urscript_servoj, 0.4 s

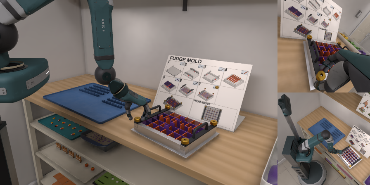R joints -13 46 132 -38 20, 486 128 917, 1 22 -98, 100 -5 0, 34, tips 14 22 124, 23 71 126, 6 71 125. Torso joints 780. Base. Camera 437 -696 1309, 6 94 -33, 100 -7 0
servoj([-0.2327, 0.8107, 2.3092, -0.6596, 0.3575])
rq_move(164)
set_thumb([0.014, 0.022, 0.124])
set_index([0.023, 0.071, 0.126])
set_middle([0.006, 0.071, 0.125])
set_torso([0.780])
set_base([0.000, 0.000, 0.0000])

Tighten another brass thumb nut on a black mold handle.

servoj([-0.2329, 0.7085, 2.3482, -0.5960, 0.3575])
rq_move(165)
set_base([0.000, 0.000, 0.0004])
